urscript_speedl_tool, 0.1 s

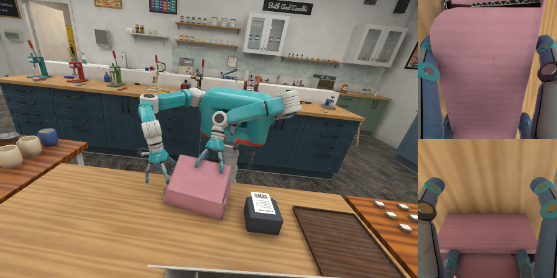R -158 506 693, 22 97 -6, 85 -16 50, 125, tips 0 -69 124, 70 0 123, 0 69 124, -68 0 123. L 53 448 695, -12 89 -44, 51 -32 -79, 126, tips 0 74 122, 74 0 123, 0 -72 123, -74 0 123. Base. Camera 1387, 4 41 91, 100 -9 0

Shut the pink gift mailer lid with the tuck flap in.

speedl(in_tool([0.000, 0.000, 0.000, 0.00, 0.00, 0.00]), a=5) # right
rq_move(33) # right
set_thumb([0.000, 0.000, 0.000]) # right
set_index([0.000, 0.000, 0.000]) # right
set_middle([0.000, 0.010, -0.002]) # right
set_ring([0.000, 0.000, 0.000]) # right
speedl(in_tool([-0.005, 0.006, 0.017, 0.00, 0.00, 0.00]), a=5) # left
rq_move(15) # left
set_thumb([0.000, 0.000, 0.000]) # left
set_index([0.000, 0.000, 0.000]) # left
set_middle([0.000, 0.000, 0.000]) # left
set_ring([0.000, 0.000, 0.000]) # left
set_base([0.000, 0.000, 0.00])
